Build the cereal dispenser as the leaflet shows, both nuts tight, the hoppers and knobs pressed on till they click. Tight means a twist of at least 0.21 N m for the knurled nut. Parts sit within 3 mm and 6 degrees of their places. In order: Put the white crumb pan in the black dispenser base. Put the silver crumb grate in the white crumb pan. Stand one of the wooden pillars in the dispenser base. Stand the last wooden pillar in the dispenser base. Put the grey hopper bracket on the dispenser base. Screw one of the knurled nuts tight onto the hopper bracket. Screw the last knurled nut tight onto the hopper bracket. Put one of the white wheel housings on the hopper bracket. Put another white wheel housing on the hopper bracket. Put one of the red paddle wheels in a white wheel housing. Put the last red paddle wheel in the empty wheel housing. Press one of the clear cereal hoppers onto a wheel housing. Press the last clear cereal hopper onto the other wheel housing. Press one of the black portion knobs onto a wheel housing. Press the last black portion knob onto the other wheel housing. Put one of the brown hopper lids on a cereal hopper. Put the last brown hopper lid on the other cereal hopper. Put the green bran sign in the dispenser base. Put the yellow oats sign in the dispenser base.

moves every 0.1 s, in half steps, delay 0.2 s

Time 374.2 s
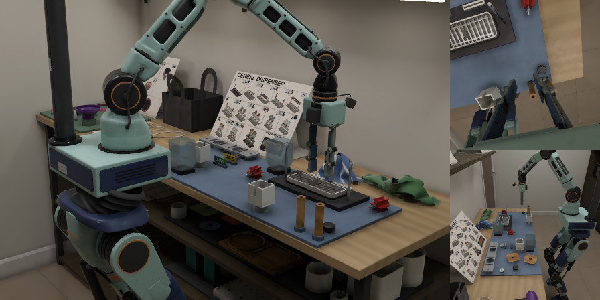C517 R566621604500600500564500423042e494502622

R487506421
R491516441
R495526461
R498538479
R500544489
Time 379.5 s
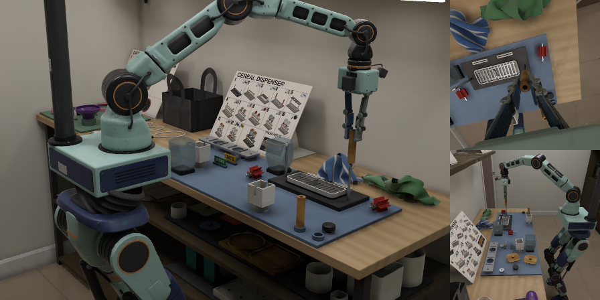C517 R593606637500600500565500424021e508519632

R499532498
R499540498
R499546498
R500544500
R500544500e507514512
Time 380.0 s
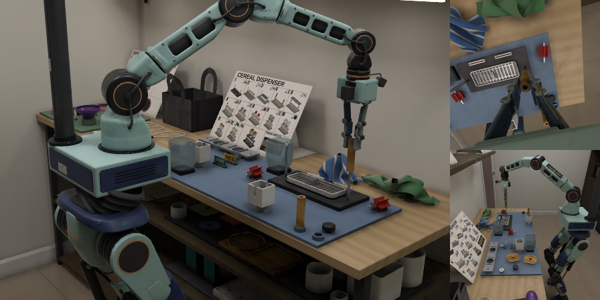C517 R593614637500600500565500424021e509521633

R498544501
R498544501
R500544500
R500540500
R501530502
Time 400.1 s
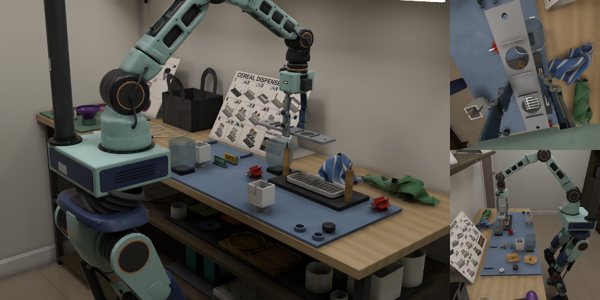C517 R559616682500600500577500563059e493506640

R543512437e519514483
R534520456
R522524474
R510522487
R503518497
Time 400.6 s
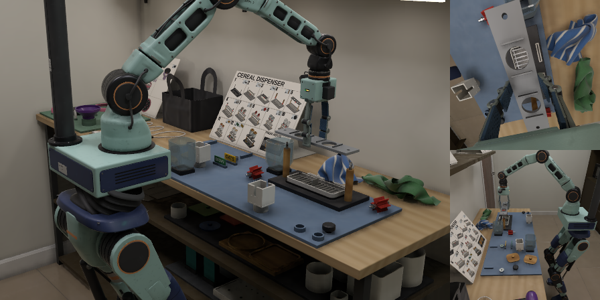C517 R572618664499600501577500563059e499510633

R500516500499500498500
R498510501
hold
R500500500
hold
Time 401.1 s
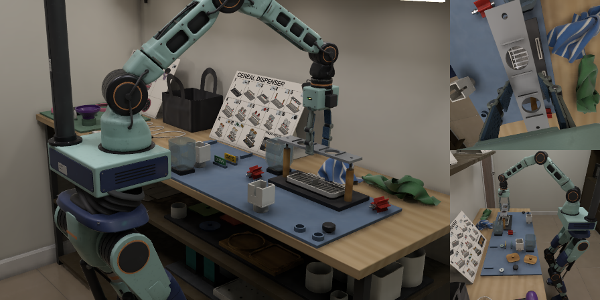C517 R573623662500600500578500563059e501512633

hold
hold
R498496501500506500500
R496494502500514500500
R495490504500522500500
R492490506500530500500
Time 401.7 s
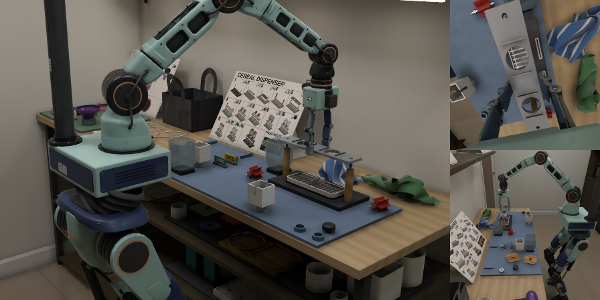C517 R573623662500600500579500562059e501512633

R492490508500534500500
R492490508500534500500
R492490508500536500500
R492494506500536500500
R492498508501536502500
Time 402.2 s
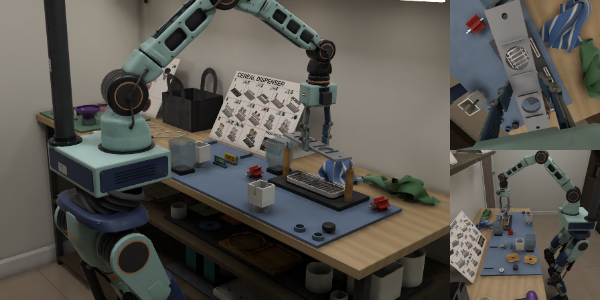C517 R571621664500600500592500538059e498510636

R492500508501536502500
R492502508500534500500
R490500508500534500500
R490500508500536500500
R492502508500536500500
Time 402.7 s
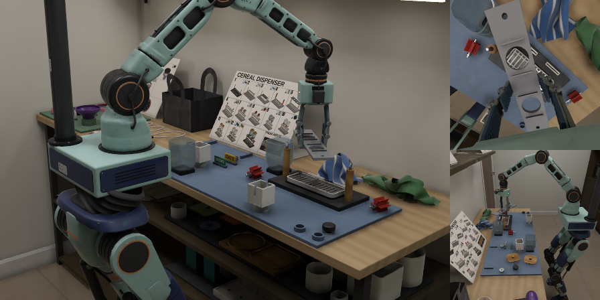C517 R569621666500600500600500505059e496509638

R494502507500536500500
R492500508500534500500
R492502506500534500500
R490502506500534500500
R492500506500536500500
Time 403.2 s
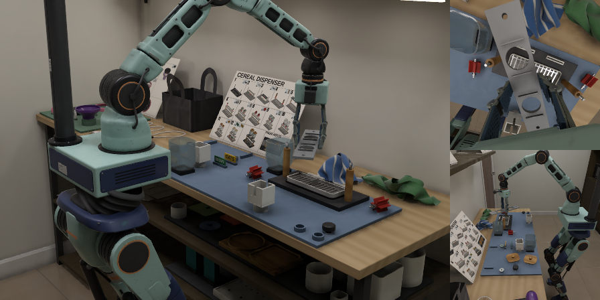C517 R567621668500600500596500471059e494509642

R494500507500536500500
R492500508500536500500
R492502506500536500500
R492502508500534500500
R494508507500532500500
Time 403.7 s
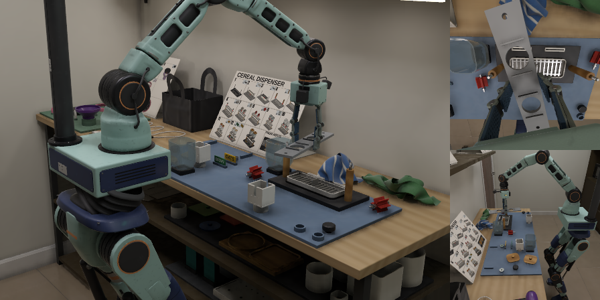C517 R565622669500600500580500441059e492508645

R495534504502524499500
R498560501503512497500
R500572500503504497500
R500568500502502495500
R497556499503500497500
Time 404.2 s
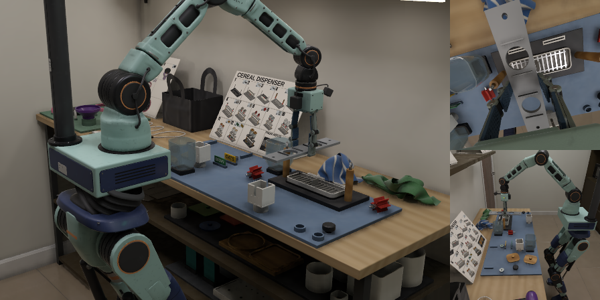C517 R563629671501600501564500423059e492510648

R498540501503500497500
R500530500
R500526500
R500524500
R500522500
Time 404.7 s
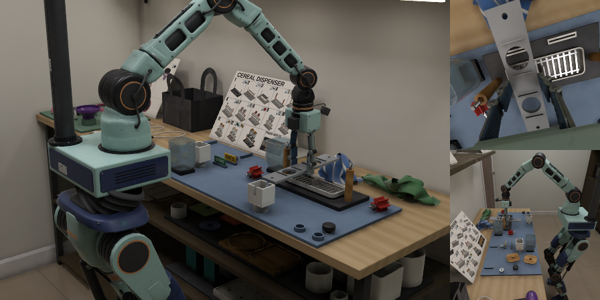C517 R563643671504600503563500422059e497515649

R500512500e503508507
hold
hold
R501500497
R503500497
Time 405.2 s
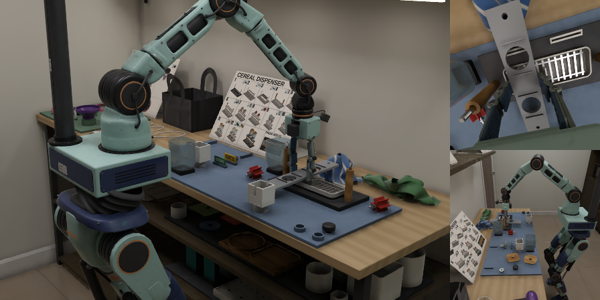C517 R563647671504600503563500422059e498518650

R503498497
R503498497
R505498496
R504500494
hold
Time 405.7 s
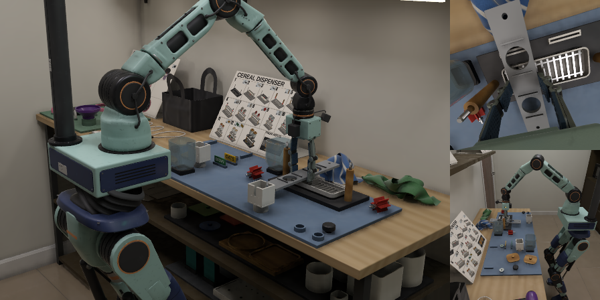C517 R564647670504600503563500422059e499518650

hold
hold
R502498499
R503498497
hold
hold
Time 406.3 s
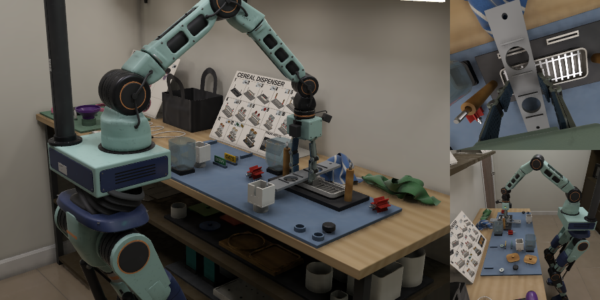C517 R565647669504600503563500422059e499518650

R500500500
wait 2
R497494503
R494486507
R494474507
R497462503499500503500
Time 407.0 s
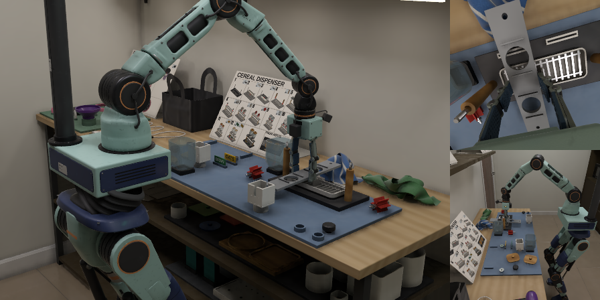C517 R565647669504600503563500422059e499518650

R502442499497500503500
R504424498497500503500
R504410498497500503500
R506410498498498505500
R507430497497488503500
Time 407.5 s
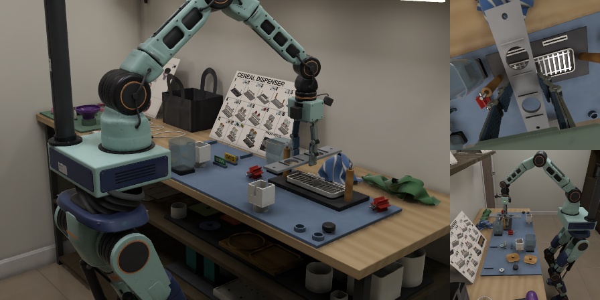C517 R564632670502600502563500422059e494512648

R507462495497478503500
R505486496498472501500
R507496495500466500500
R506500493500464500500
R508500492500464500500
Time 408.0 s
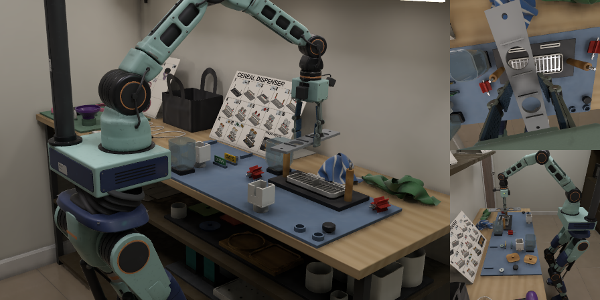C517 R566619669500600500576500435059e492508645

R507500495500464500500
R507500495502464499500
R506500493500464500500
R505498491500464500500
R506500493500464500500
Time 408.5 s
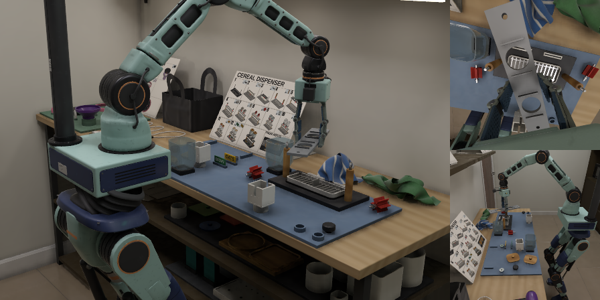C517 R568619667500600500593500465059e494508642

R508500492500464500500
R507500495500464500500
R507498495500464500500
R506498493500464500500
R506500493500464500500
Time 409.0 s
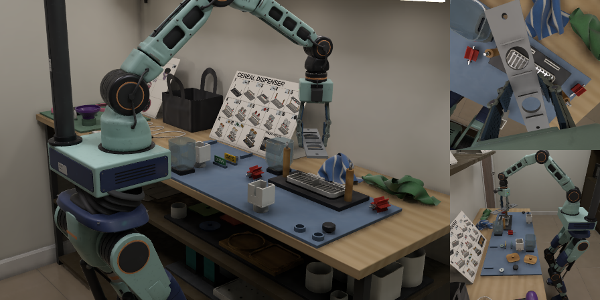C517 R570619665500600500600500499059e496509639

R506502493502464499500e504502494
R507500495500464500500
R507500495500464500500
R506500493500464500500
R505500491500464500500
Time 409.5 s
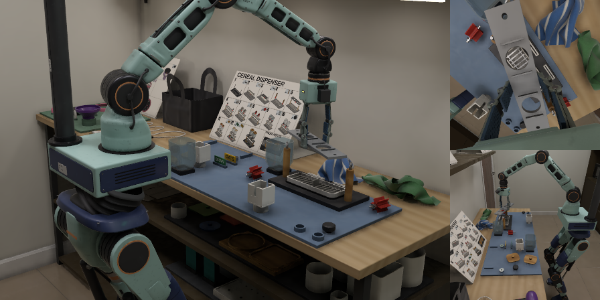C517 R571619664500600500595500533059e498510636

R506498493500466500500
R505500496500472500500
R505502496500478500500
R504506498500488500500
R502512499
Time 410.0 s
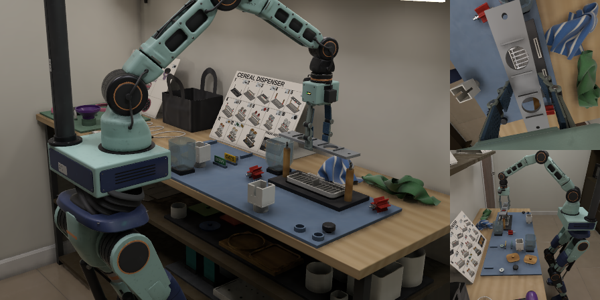C517 R573620662500600500580500560059e500510633

R500518500500498500500
R498518501
R498512501
hold
hold
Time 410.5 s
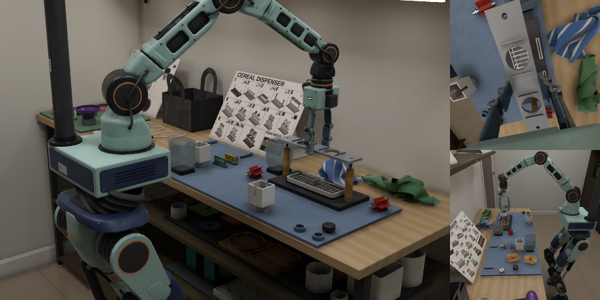C517 R573624662499600500578501563059e501512633

hold
R502502499
R502504499
R500506500
R498504501
R498506501
R501506497
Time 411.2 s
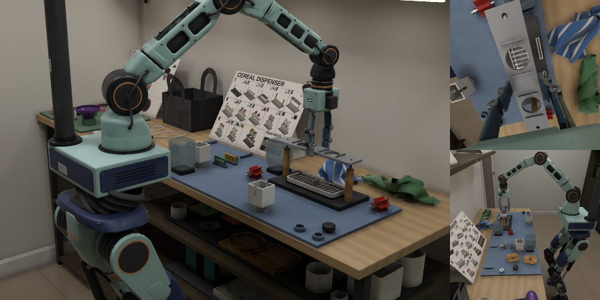C517 R573625662499600500578501563059e502513633

hold
hold
hold
R500506500
R500512500
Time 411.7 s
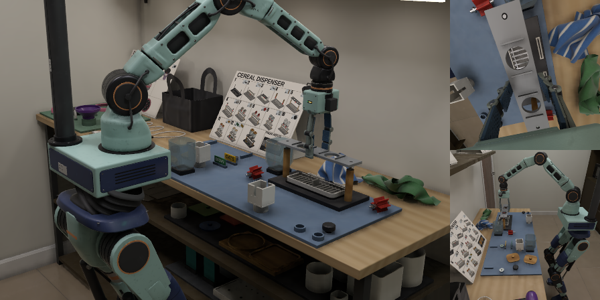C517 R573626662499600500578500563059e502513633

R498514501
R498512501
R500512500
R502514499
R500508500
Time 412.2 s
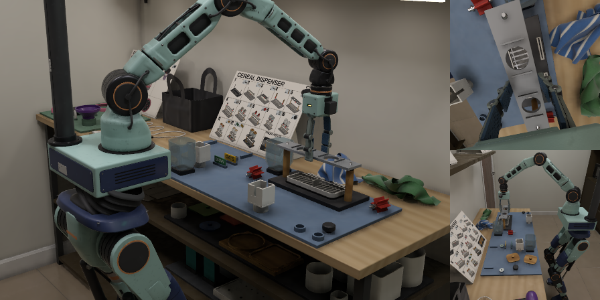C517 R573629662499600500578500563059e503514634

R500502500
hold
R500502500500500500500
R500502500500500500517
hold
hold
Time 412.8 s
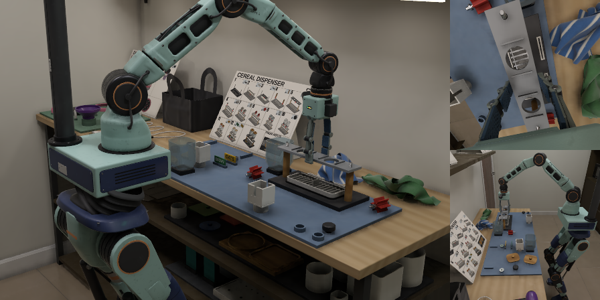C517 R573630662500600500578500563059e503515634

hold
hold
R500500500
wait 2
R500482500
R500462500
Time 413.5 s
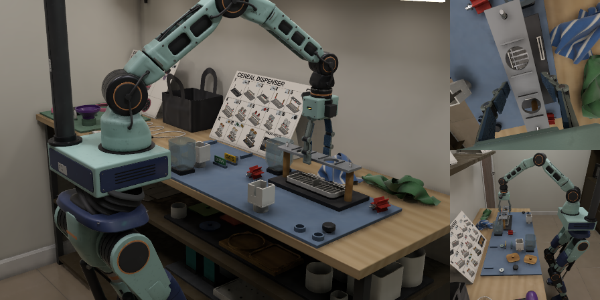C517 R573630662500600500578500563076e504515634

R498444501
R494440507500496500469
R482450525500486500500
R466468542500476500500
R453486554500470500500
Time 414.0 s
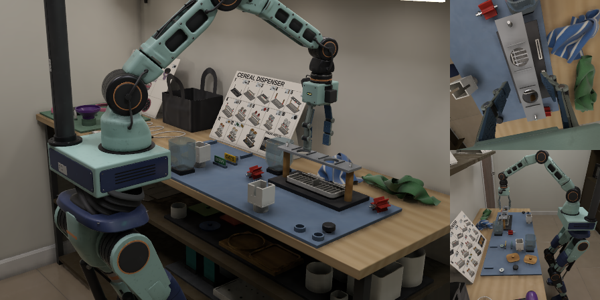C517 R572618663500600500576500565071e500510633

R450496557500466500500
R448502563500464500500
R449500565500464500500
R449500565501464502500
R450500562500464500500
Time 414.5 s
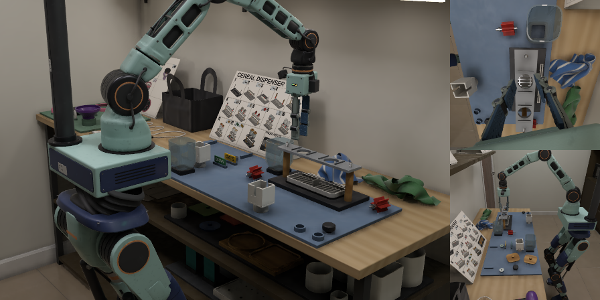C517 R559616678500600500554500584045e493505635

R449500565500464500500
R450500566500464500500
R449502565501464502500
R447502565501464502500
R446502563500466500500
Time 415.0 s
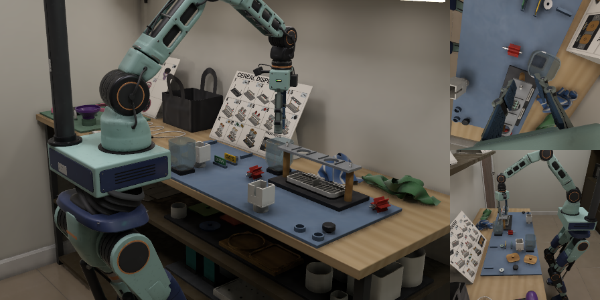C517 R546616695500600500522500597045e489504641

R446504563500464500500
R450506562500464500500
R452510561500464500500
R453516559500466500500e494512533
R455522553501466502500
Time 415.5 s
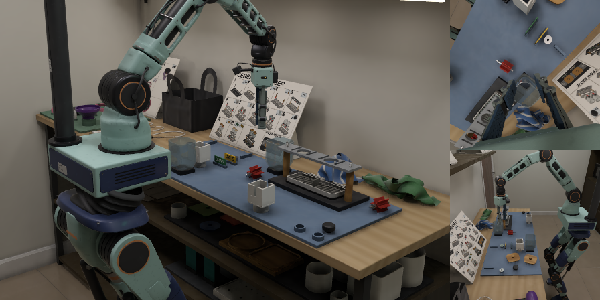C517 R531617712500600500489500599045e487506647

R457530553501464502500
R458536554502464499500
R458538554502464499500
R457540553502466499500
R466548542500472500500
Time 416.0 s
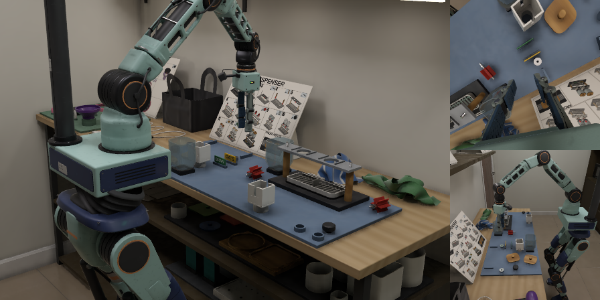C517 R519624727500600500457500590045e487511656

R474556532500478500500
R488564518
R496564506502496499500
R502558499
R501546497
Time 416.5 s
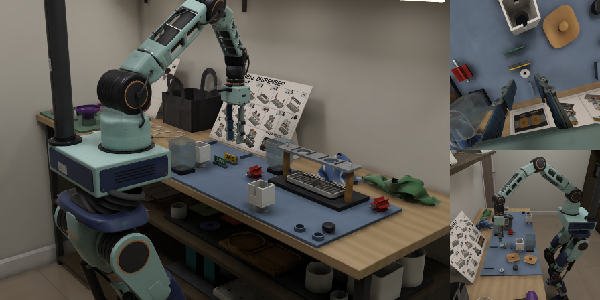C517 R512639735500600499440501580045e488520665

R501536497
R499530498
R498518501
R498506501
hold
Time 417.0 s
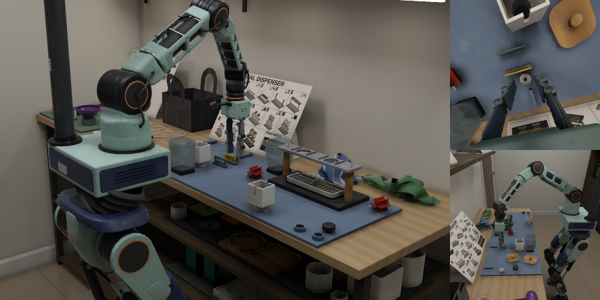C517 R512650735500600500439500579045e491526668

hold
R500508500
R498518501
R500522500
R499520498
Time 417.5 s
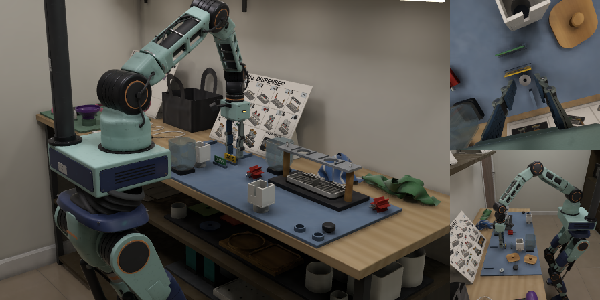C517 R512651735500600500439500579045e491527669

hold
R500504500
hold
hold
R500500500500500500470
hold
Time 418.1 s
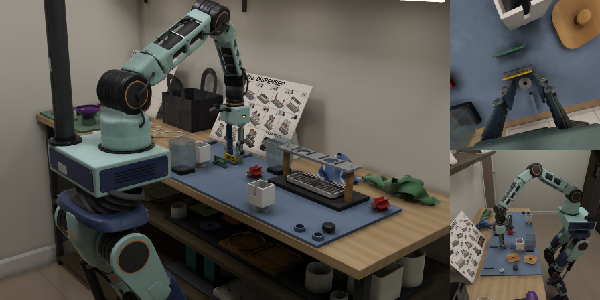C517 R512655735500600500439500579045e491529670

hold
hold
hold
hold
hold
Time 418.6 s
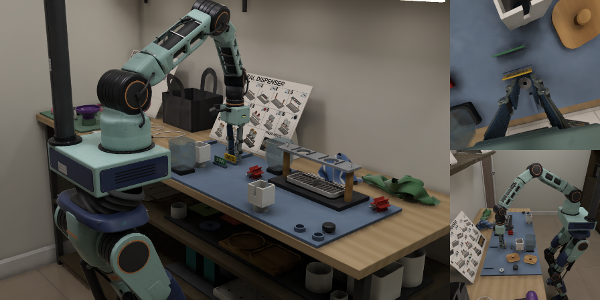C517 R512655735500600500439500579027e491529670

hold
R500482500
R500462500
R502448499
R503440497
R506430493e486462478
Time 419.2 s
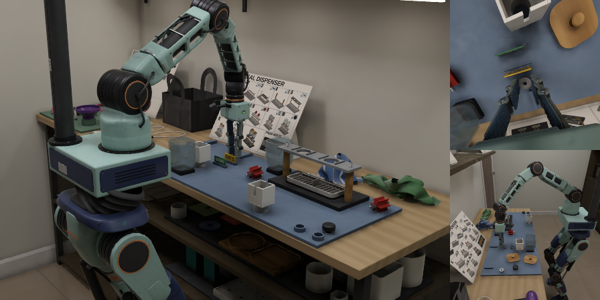C517 R512650735500600500439500579027e491527669

R511418489
R510410487
R512408486
R517416478499502503500
R524430469499504503500
